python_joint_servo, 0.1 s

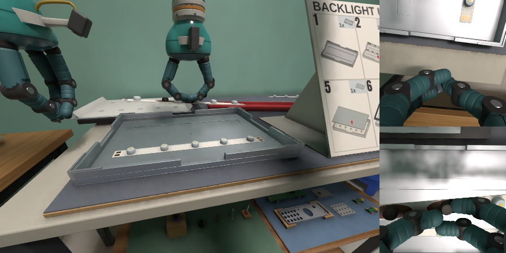R joints 133 53 -111 105 -68 64 -21, 476 -93 901, -1 -1 -100, -1 -100 1, 0, tips 0 -8 130, 12 17 133, -12 -1 128. L joints 108 65 -77 118 -83 85 -104, 434 139 912, 0 -1 -100, -100 0 0, 0, tips 0 7 145, 12 1 144, -12 -13 146. Torso joints 417. Base. Head -14 26. Camera 190 -22 979, 87 -22 -44, -25 -97 0
right.servo_j([2.322, 0.918, -1.930, 1.824, -1.193, 1.118, -0.366])
right.gripper.move(0.000)
right.move_thumb(0.000, -0.008, 0.130)
right.move_index(0.012, 0.017, 0.133)
right.move_middle(-0.012, -0.001, 0.128)
left.servo_j([1.882, 1.138, -1.337, 2.058, -1.450, 1.478, -1.807])
left.gripper.move(0.000)
left.move_thumb(0.000, 0.007, 0.145)
left.move_index(0.012, 0.001, 0.144)
left.move_middle(-0.012, -0.013, 0.146)
torso.move(0.417)
base.move(0.000, 0.000, 0.000)
head.move(-0.248, 0.452)

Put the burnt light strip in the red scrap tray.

right.servo_j([2.321, 0.922, -1.931, 1.825, -1.194, 1.117, -0.369])
right.move_thumb(0.000, 0.002, 0.122)
right.move_index(0.012, 0.001, 0.124)
right.move_middle(-0.012, -0.005, 0.125)
left.servo_j([1.883, 1.134, -1.337, 2.055, -1.450, 1.480, -1.806])
left.gripper.move(0.001)
left.move_thumb(0.000, -0.007, 0.138)
left.move_index(0.012, 0.009, 0.140)
left.move_middle(-0.012, 0.003, 0.139)
base.move(-0.008, -0.021, 0.036)
